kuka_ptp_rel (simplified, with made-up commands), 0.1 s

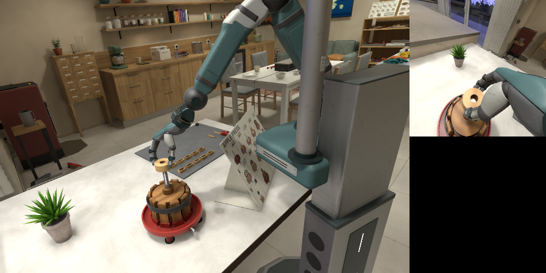R joints -68 21 123 -2 44, 229 500 255, -33 30 -90, 83 55 -12, 46, tips 15 16 124, 23 76 126, 7 76 125. Torso joints 728. Base. Camera -476 643 656, 83 -36 -42, -43 -90 -9

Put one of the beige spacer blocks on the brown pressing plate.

PTP_REL {A1 -0.07, A2 2.00, A3 0.06, A4 -2.03, A5 0.05}
GRIP(30.6)
